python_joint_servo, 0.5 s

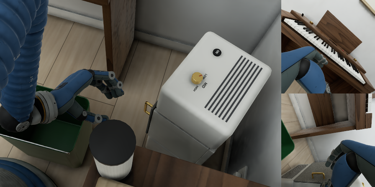R joints 89 -9 12 111 46 86 -47, 501 -317 496, 12 -72 -69, 99 7 10, 60, tips 27 28 198, 37 113 200, 7 115 200, -22 115 194. L joints 105 22 2 122 -44 80 61, 601 181 719, 36 -87 -33, -92 -39 5, 154, tips 26 17 196, 37 -167 198, 7 -168 200, -22 -169 194. Torso joints 129. Camera 131 -488 1441, 42 7 -90, 29 -96 6
right.servo_j([1.546, -0.153, 0.215, 1.944, 0.801, 1.499, -0.822])
right.gripper.move(0.060)
right.move_thumb(0.027, 0.028, 0.198)
right.move_index(0.037, 0.113, 0.200)
right.move_middle(0.007, 0.115, 0.200)
right.move_ring(-0.022, 0.115, 0.194)
left.servo_j([1.835, 0.386, 0.035, 2.128, -0.770, 1.397, 1.073])
left.gripper.move(0.154)
left.move_thumb(0.026, 0.017, 0.196)
left.move_index(0.037, -0.167, 0.198)
left.move_middle(0.007, -0.168, 0.200)
left.move_ring(-0.022, -0.169, 0.194)
torso.move(0.129)

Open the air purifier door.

right.servo_j([1.534, -0.145, 0.196, 1.591, 1.087, 1.367, -1.276])
right.gripper.move(0.034)
right.move_thumb(0.027, 0.039, 0.198)
right.move_index(0.037, 0.102, 0.200)
right.move_middle(0.007, 0.104, 0.200)
right.move_ring(-0.022, 0.103, 0.194)
left.servo_j([1.833, 0.386, 0.035, 2.128, -0.771, 1.398, 1.072])
left.move_index(0.037, -0.167, 0.199)
